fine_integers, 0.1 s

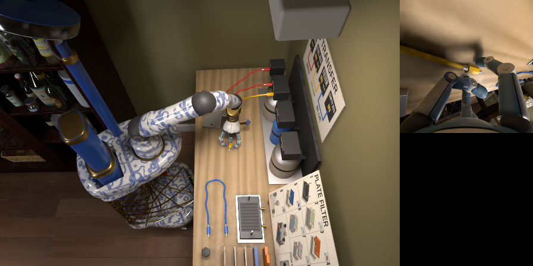R 451 -110 770, -26 -34 -90, -53 -73 43, 41, tips 0 28 101, 25 14 147, -25 14 146. Base. Camera 88 -752 2154, 15 48 -86, 90 -42 -7
45101,-11011,76986,25802,-8452,-1973,4095,0,2818,10130,2487,1420,14665,-2499,1391,14623,0,0,0

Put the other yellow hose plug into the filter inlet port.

45564,-10954,77144,25805,-8451,-1973,4091,0,2814,10242,2481,1360,14676,-2419,1359,14585,18,-5,-4
